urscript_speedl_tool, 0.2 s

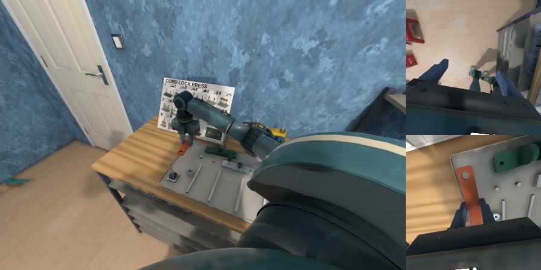R -73 452 520, 0 100 0, 93 1 -36, 30. L -448 281 -38, -14 99 11, 62 0 79, 110. Base. Head -42 38. Camera 1357, 0 62 79, 100 0 0

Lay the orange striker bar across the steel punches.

speedl(in_tool([0.044, 0.075, -0.103, 0.01, 0.00, -0.41]), a=5) # right
rq_move(255) # right
speedl(in_tool([0.000, 0.000, 0.000, 0.00, 0.00, 0.00]), a=5) # left
rq_move(1) # left
set_base([0.000, 0.000, 0.00])
set_head([0.00, 0.00])
